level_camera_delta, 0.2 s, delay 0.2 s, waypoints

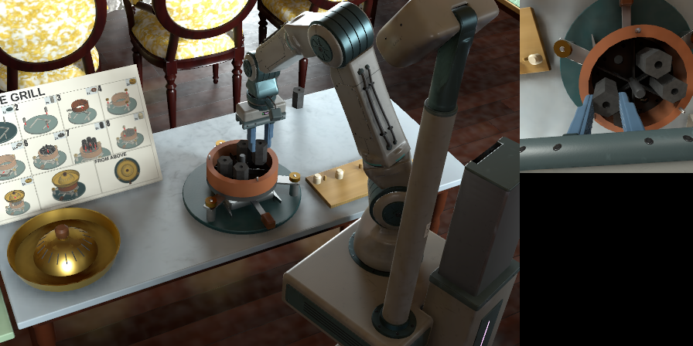R 34 1115 1474, 0 100 0, -90 0 -44, 31. Base. Camera 1259, 2 63 77, 100 -3 0

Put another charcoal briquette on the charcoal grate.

R499508499500500500495 B500500500
